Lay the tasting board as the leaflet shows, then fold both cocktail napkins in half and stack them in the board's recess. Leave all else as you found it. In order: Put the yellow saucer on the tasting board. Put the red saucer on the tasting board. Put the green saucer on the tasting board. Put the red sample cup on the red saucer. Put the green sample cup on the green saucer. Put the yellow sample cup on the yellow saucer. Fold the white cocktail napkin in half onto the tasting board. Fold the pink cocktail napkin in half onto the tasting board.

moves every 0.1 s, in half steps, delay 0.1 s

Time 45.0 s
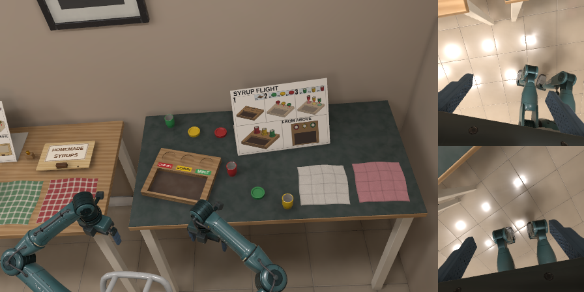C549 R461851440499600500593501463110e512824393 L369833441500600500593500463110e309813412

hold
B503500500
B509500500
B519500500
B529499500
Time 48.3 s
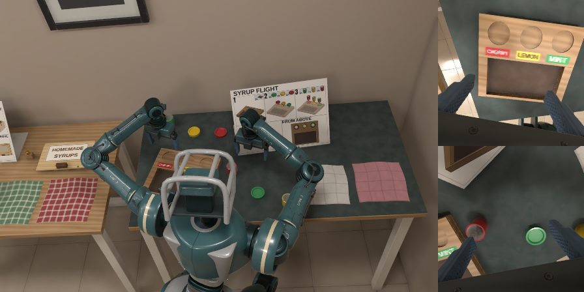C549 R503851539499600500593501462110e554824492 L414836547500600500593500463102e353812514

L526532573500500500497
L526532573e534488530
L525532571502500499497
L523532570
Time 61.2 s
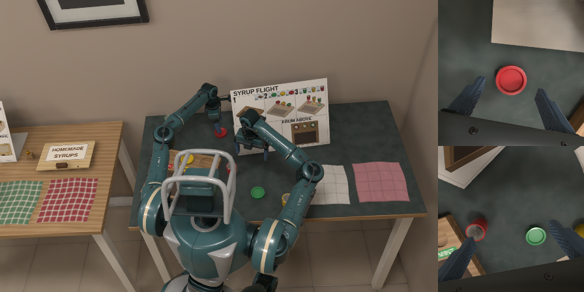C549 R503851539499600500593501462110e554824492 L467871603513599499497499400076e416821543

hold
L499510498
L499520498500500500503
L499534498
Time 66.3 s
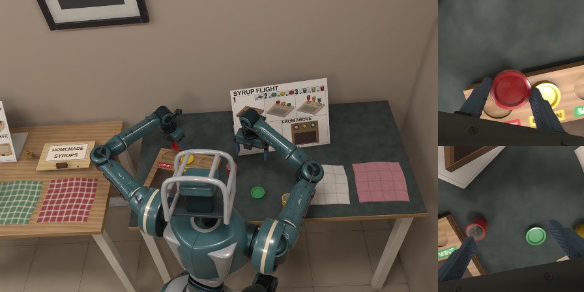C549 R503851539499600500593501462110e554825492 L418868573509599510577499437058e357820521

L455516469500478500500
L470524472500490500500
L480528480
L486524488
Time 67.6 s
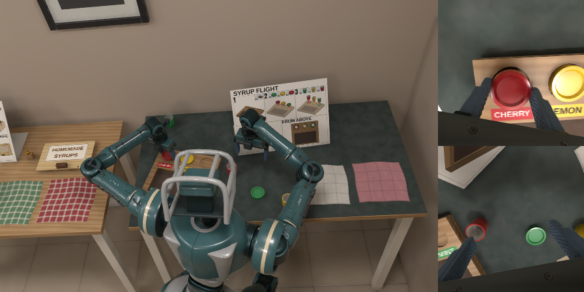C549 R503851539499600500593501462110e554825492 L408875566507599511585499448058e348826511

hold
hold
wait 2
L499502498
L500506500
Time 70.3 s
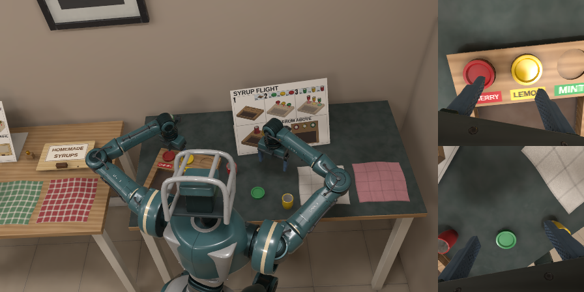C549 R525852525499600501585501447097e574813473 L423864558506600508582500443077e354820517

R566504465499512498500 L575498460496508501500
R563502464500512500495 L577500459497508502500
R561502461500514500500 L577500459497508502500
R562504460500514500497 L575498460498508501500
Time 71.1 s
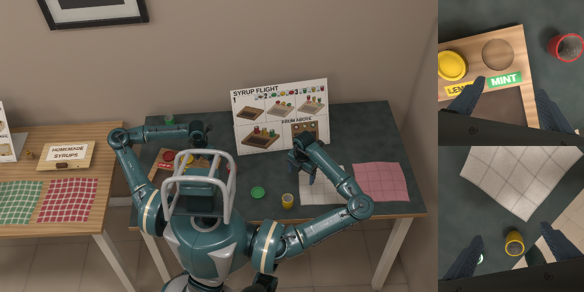C549 R552854509500600501573500432086e589817449 L454863541503600503575500434077e376808532

R561506455500516500500 L572494463497508502500
R561508455499516498495 L575496463496508501500
R563508454500516500500 L576498465497508500500e579482514
R563508454500516500497 L574500466498508501500e580482508
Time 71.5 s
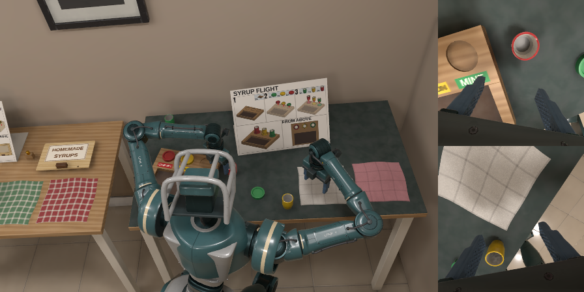C549 R564856500500600500565500424081e593821436 L469862533501600501571500430077e392805536

R562506453500516500500 L573504464e581486506
R559508455499516498500 L572508463498502501500e578494502
R558508458499516498500e500510443 L569516462e576498502
R559510459500518500495 L569522462e576502499
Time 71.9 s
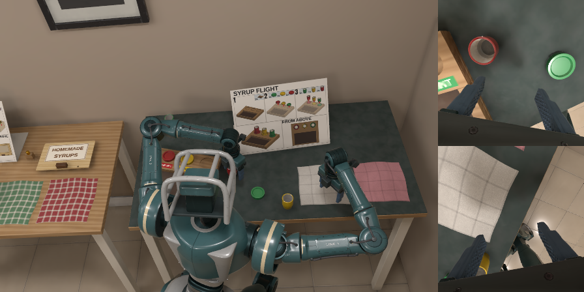C549 R577857490500600500555500417078e594825422 L484863525500600500569500428077e409802538

R561508458500518500500 L569522462e574502496
R560508457500516500500 L567522463e573506492
R552506460500514500500 L561520468e565506490
R543504467499512498497 L550520474
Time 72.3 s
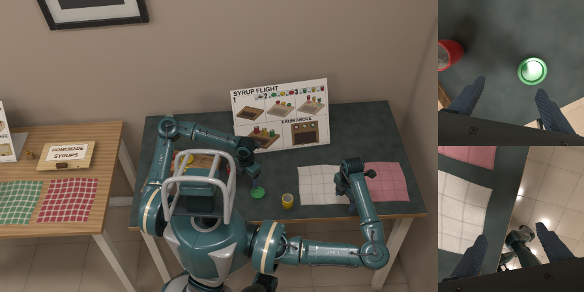C549 R589859481499600501545501411073e594827411 L498868518500600500569500428077e425802537

R531502478499508498507 L538514480
R521502485500506500500 L525510487
R511502492 L514504492
R505502496
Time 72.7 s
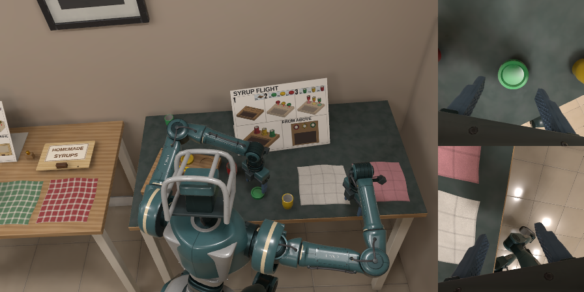C549 R595860477500600501539501408070e593829406 L505870514500600500569500427077e434804535

hold
hold
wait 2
L500512503500500500503
L498524504500500500497
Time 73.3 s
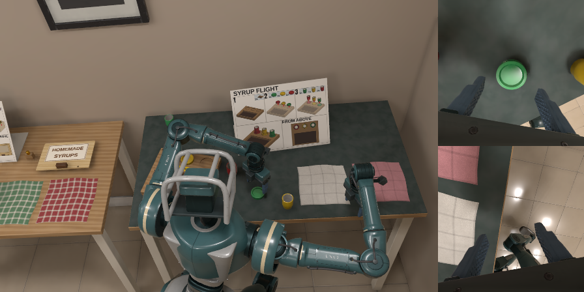C549 R596860476500600501539501408070e593829406 L506870514500600500569500427077e435804535

L498538504500500500496
L500544503
L501542502500500500497
L503534500
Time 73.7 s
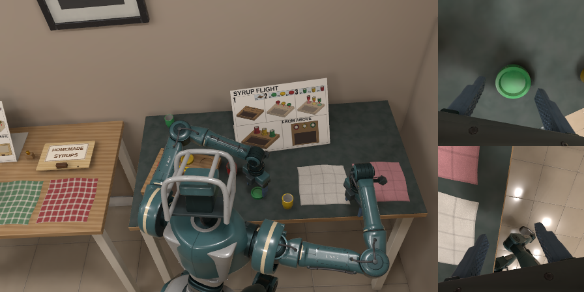C549 R596860476500600501540501408070e593829406 L505878514500600500569500427076e435808536

L501526502
L498520501e503504500
L498512501
L500504500
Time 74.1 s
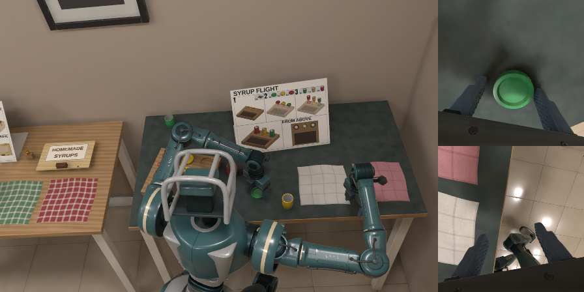C549 R596860476500600501540501408070e593829406 L506884515500600500569500428073e436810536

hold
hold
L500498500500500500496
hold
L500500500500500500496
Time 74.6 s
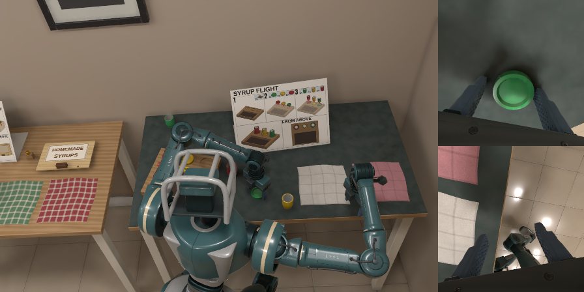C549 R596860476500600501540501408070e593829406 L506884515500600500569500427069e436810536

hold
L500500500500500500496
hold
L500500500500500500496
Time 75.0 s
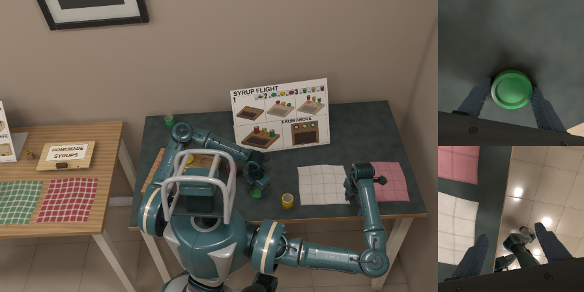C549 R596860476500600501540501408070e593829406 L506884515500600500569500427061e436810536

hold
L500500500500500500496
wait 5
L498486501
L497468500
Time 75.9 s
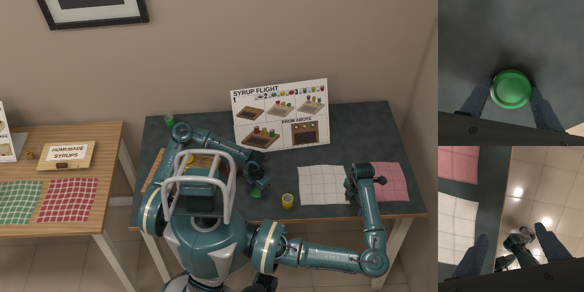C549 R596860476500600501540501408070e593829406 L506883515500600500569500427058e436810536

L494444499
L493430500
L483432510
L470446520500498500500e460472499
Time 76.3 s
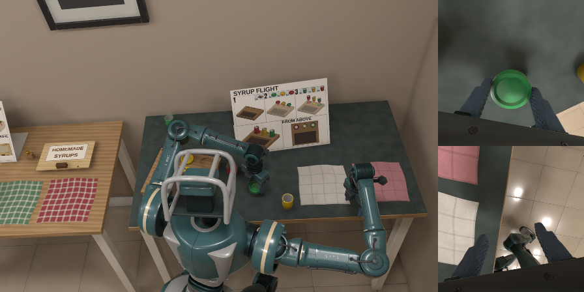C549 R596860476500600501540501408070e593829406 L504872515501600500569500427058e434806536

L454466531500494500500e445480506
L443480537500490500500e435490510
L435492543500490500500e428498510
L431494545500490500500e426502507
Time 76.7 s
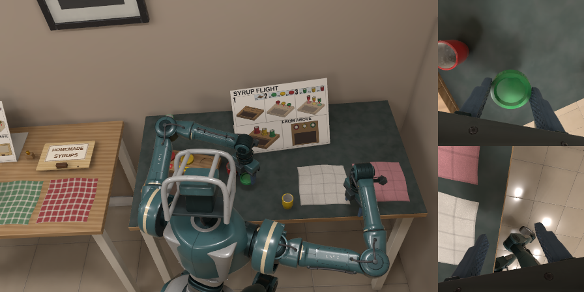C549 R596860477500600501540501408070e593829406 L494865521501600500572499431058e423802537

L430494546498490501500e425504505
L430494543498490501500e427504501
L430496543501492502500
L433498544501492502500
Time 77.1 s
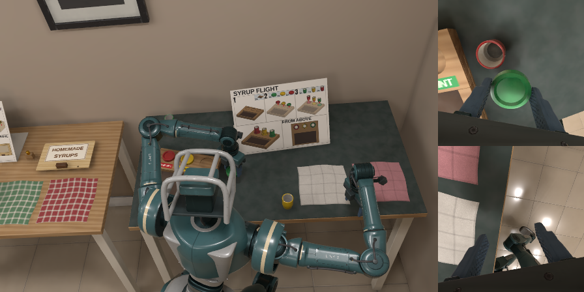C549 R596860477500600501540501408070e593829406 L480864531501600500577499436058e407802538

L432502547500490500500
L432506547500490500500
L435514547500490500500
L440520546501490502500e447516489
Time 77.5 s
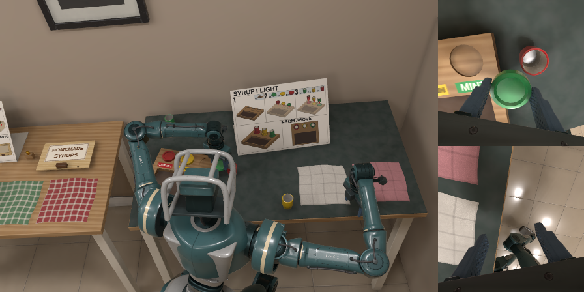C549 R595860476500600501540501408070e593829406 L466865540501600500581499441058e392806537

L442524550501490502500e452516488
L443524551500492500500e457518489
L455530540500494500500
L470534527500496500500
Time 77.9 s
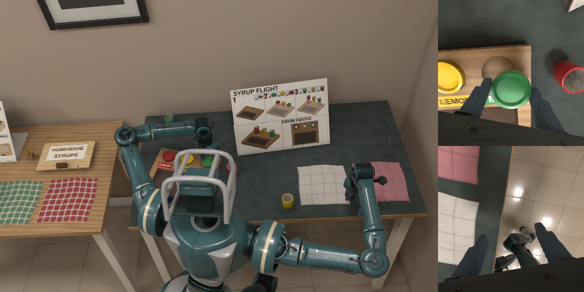C549 R596860476500600501540501408070e593829406 L454870550501600500584499447058e381810535

L482532516
L488524511
L495512506
hold
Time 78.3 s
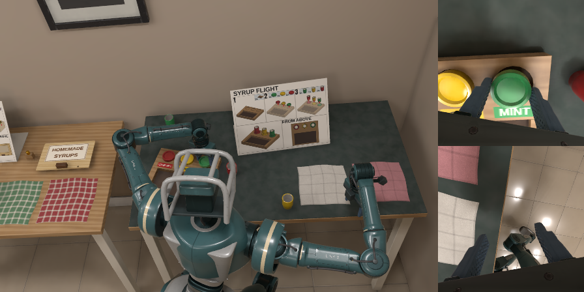C549 R596860476500600501540501408070e593829406 L450876554501600500585499447058e378813534

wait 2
L504500499
L506500498
L506500498
L506498498
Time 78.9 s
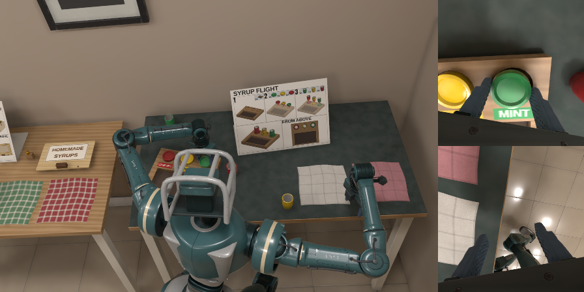C549 R596860476500600501540501408070e593829406 L451876554501600500585499448058e378814534

L504498499
hold
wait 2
L500502500
L500504500
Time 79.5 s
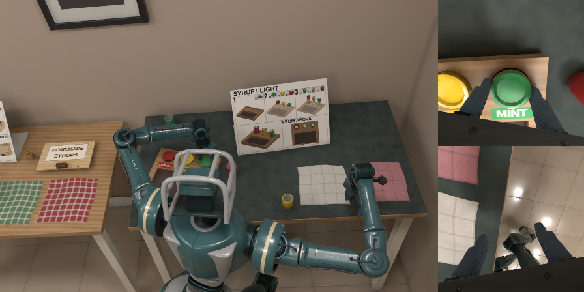C549 R596860476500600501540501408070e593829406 L452876554501600500585499447058e379813535

L500508500
L500508500
L500508500
hold
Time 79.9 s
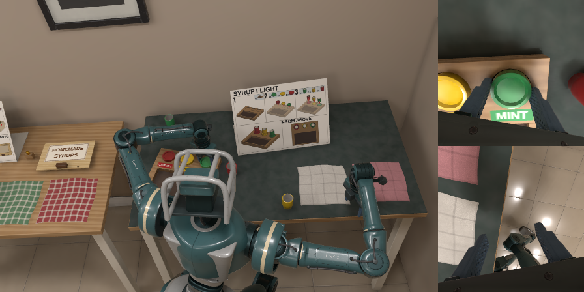C549 R596860476500600501540501408070e593829406 L452877554501600500585499447058e379814535

hold
L500504500500500500514
L500504500500500500513
hold
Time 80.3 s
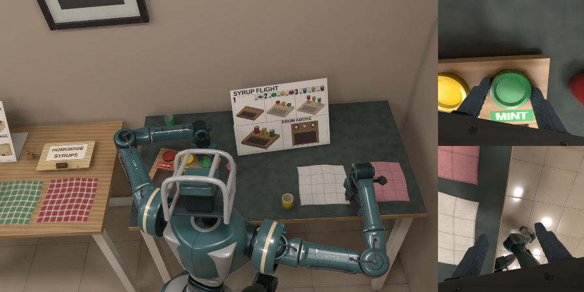C549 R596860476500600501540501408070e593829406 L452877553501600500585499447066e379814535

hold
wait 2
L501490502
L501474502
L507452500
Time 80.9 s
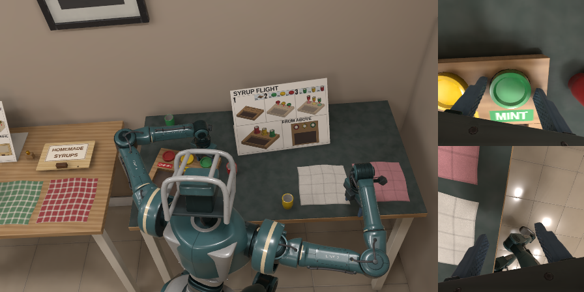C549 R596860476500600501540501408070e593829406 L452877553500600500585500447071e379814535

L511442495
L525452490500502500500
L538468485500504500500e534476505
L552486477500506500500e547478510
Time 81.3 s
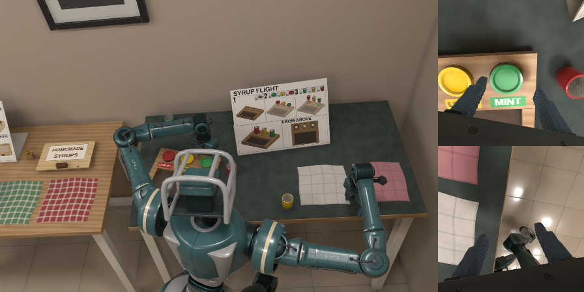C549 R595860476500600501540501408070e593829406 L454867553501600500585499447071e381810535

L562496473500506500500e554484513
L568504471500506500500e561490515
L568506475500506500500e564492513
L560502477500506500500
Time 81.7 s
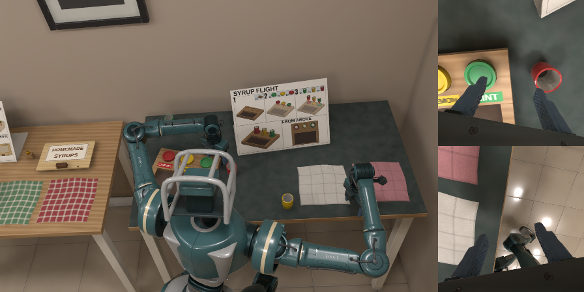C549 R596860476500600501540501408070e593829406 L467865547501600500583500444071e392806537

L552500480
L538500485499504498500
L527502490
L514502495
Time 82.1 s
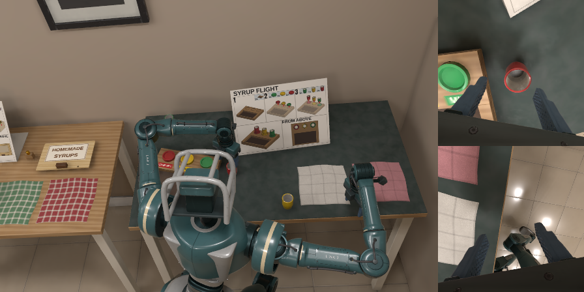C549 R596860476500600501540501408070e593829406 L477866543500600500581500441071e403806539

L506500498
hold
hold
L500510500500500500503
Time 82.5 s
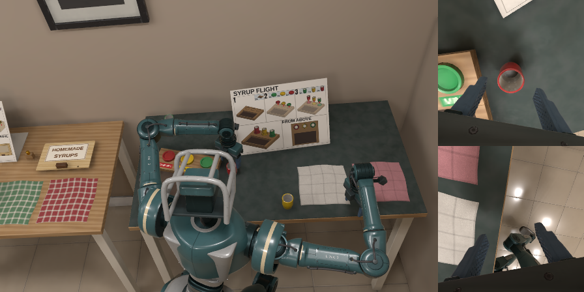C549 R596860476500600501540501408070e593829406 L479866542501600500580499440071e404806539

L501522502500500500496
L501536502
L502542503
L500542503
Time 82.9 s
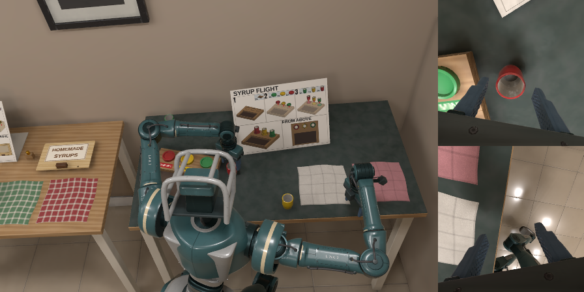C549 R596860476500600501540501408070e593829406 L480871543501600500580499440067e405808540

L497534502
L498526501e501504502
L500518500
L500508500500500500503
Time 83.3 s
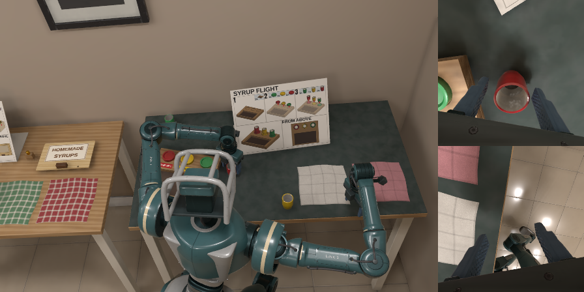C549 R595860476500600501540501408070e593829406 L479878543501600500580499440067e405811541

L500504500500500500503
L500500500500500500496
hold
hold
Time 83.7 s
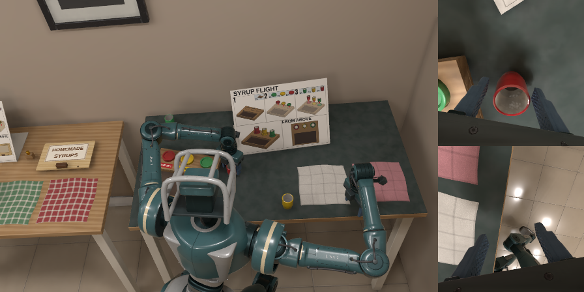C549 R596860476500600501540501408070e593829406 L479878543501600500580499440066e405811541

hold
L500500500500500500497
hold
L500500500500500500497
hold
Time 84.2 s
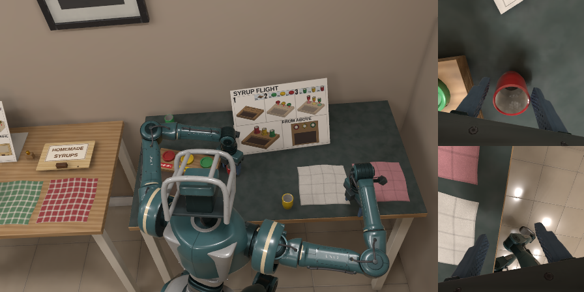C549 R596860476500600501540501408070e593829406 L479878543501600500580499440060e405811541

L500500500500500500497
hold
L500500500500500500497
hold
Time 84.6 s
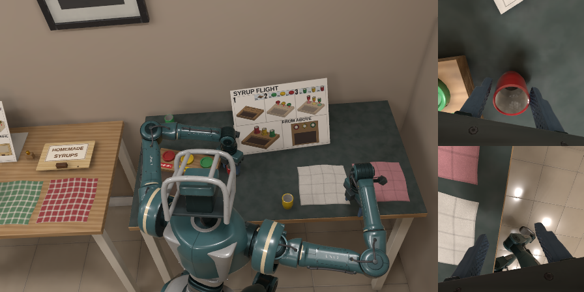C549 R596860476500600501540501408070e593829406 L479878543501600500580499440054e405811541

L500500500500500500497
hold
L500500500500500500497
hold
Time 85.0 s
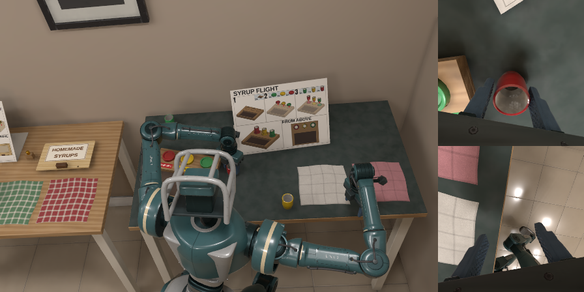C549 R596860476500600501540501408070e593829406 L479878543501600500580499440048e405811541

L500500500500500500497
hold
L500500500500500500497
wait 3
L500500500500500500497
hold
hold
L500482500
L498462501
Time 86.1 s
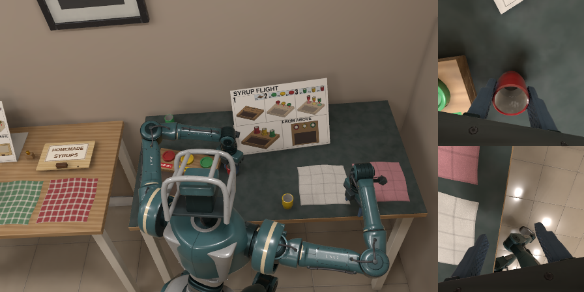C549 R596860476500600501540501408070e593829406 L479878543501600500580499440045e405811541

L494438502
L488430504
L474436509500498500500
L456454515500494500500
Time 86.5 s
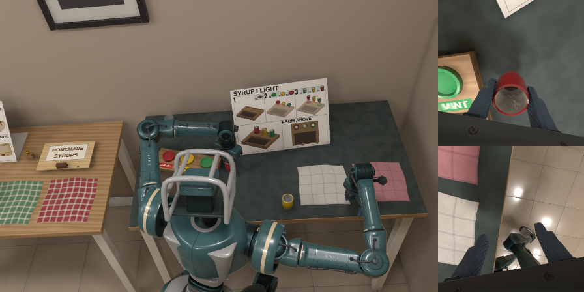C549 R596860476500600501540501408070e593829406 L478867543501600500580499440045e403807539

L439476522500492500500e443492487
L428492527500492500500e435500485
L421502530501492502500e431508483
L418502530501492502500e430514482
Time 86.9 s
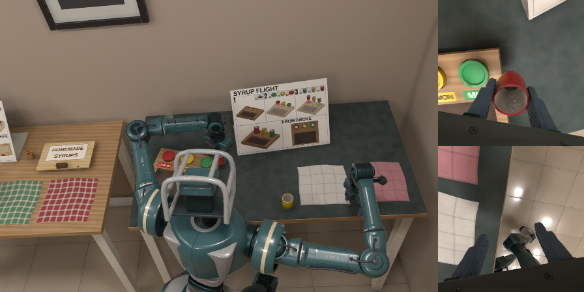C549 R596860476500600501540501408070e593829406 L467861548501600500583499444045e392805537

L417502526500490500500e430516479
L418504523500490500500e430518475
L416504524498492501500e436520473
L417500528498492501500e440520472
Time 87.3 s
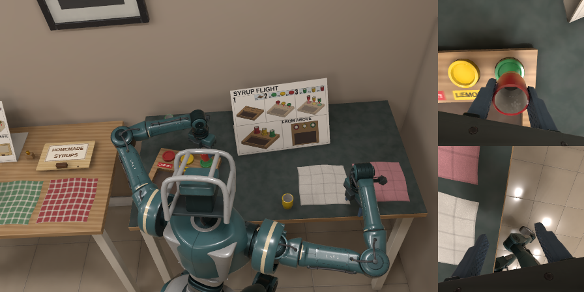C549 R596860476500600501540501408070e593829406 L450862553501600500587499450045e377808532

L417494528500490500500e442518468
L416494524501490502500
L416498524501490502500
L416500524500490500500
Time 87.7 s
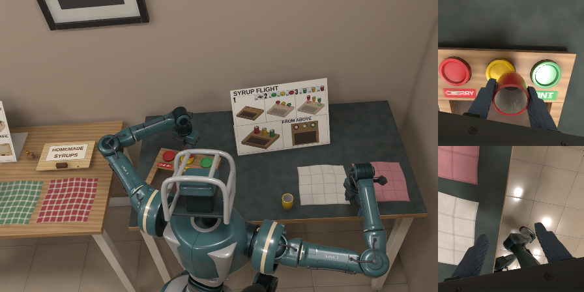C549 R596860476500600501540501408070e593829406 L432861559501600500590499456045e365813526

L416500521500492500500
L420500519501492502500
L435510515500494503500
L452520512498496501500
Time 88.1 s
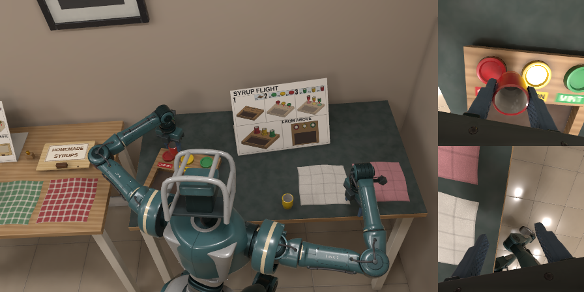C549 R595860476500600501540501408070e593829406 L415862563501600500592499461045e355818519

L470528507500498500500
L484526505
L492516503
hold
